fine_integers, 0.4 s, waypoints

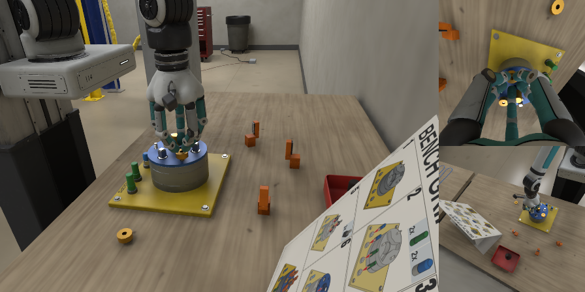R 435 -185 125, 0 0 -100, -77 63 0, 18, tips 0 -17 147, 16 -5 147, 10 14 147, -10 14 147, -17 -5 147. Base. Camera 626 -697 392, -19 87 -46, 98 20 -4
43452,-18480,12522,13449,-28381,-25,1812,0,-1696,14684,1595,-494,14724,1005,1407,14720,-999,1366,14736,-1697,-514,14706,0,0,0

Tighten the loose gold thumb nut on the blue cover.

43408,-18430,12201,13409,-28404,-24,0,0,-713,14136,136,-26,13846,152,154,13847,-95,110,13865,-350,-71,13916,2,1,0
